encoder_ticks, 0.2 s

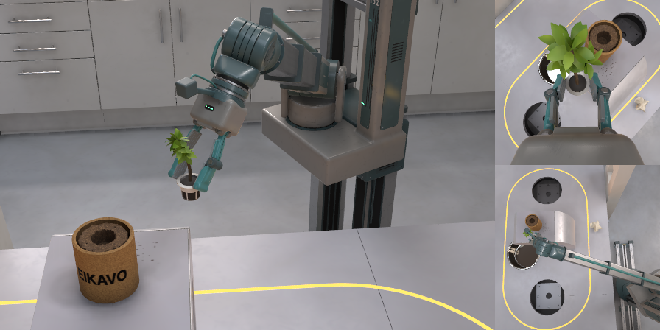R joints -47 118 272 262 -18 -82 -155, 784 694 588, 61 21 -76, 33 -95 0, 41. Torso joints 505. Base. Camera 1203 1592 1227, -43 -73 -53, -86 51 -1
1509,3391,272,262,1845,1118,286,41,505,0,0,2048

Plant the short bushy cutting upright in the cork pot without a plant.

1509,3392,272,262,1845,1118,286,32,505,34,-17,2071
